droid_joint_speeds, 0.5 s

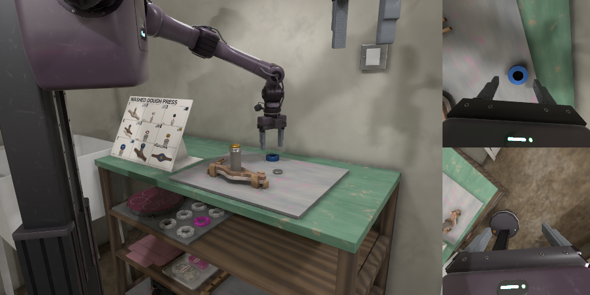R joints -31 142 40 104 -73 40 142, 476 -253 1276, 0 0 -100, 0 -100 0, 110. L joints 72 43 -101 41 -65 8 21, 554 457 914, -1 0 -100, 94 34 -1, 74. Torso joints 892. Camera 211 -698 1253, 11 95 -27, 99 -13 -4

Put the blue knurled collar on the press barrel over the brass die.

[0.00, 0.00, 0.00, 0.00, 0.00, 0.00, 0.00, 0.00, -0.08, -0.18, -0.02, -0.33, 0.04, 0.11, 0.02, 0.33, 0.000]
